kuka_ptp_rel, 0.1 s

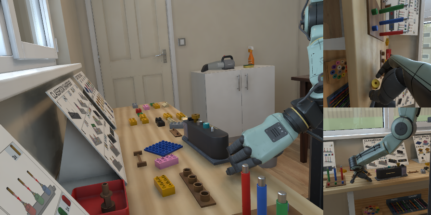R joints -35 6 57 -65 -60 44, 525 80 20, 11 -72 -68, 99 15 0, 26, tips 19 24 149, 20 88 150, 8 52 89, -13 48 80. Torso joints 783. Base. Camera 955 542 325, -42 -88 -21, -89 45 -9

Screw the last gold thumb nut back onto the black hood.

GRIP(19.9)
SET_thumb({thumb_x 0.0, thumb_y 2.9, thumb_z 0.0})
SET_index({index_x 0.1, index_y -3.0, index_z 0.0})
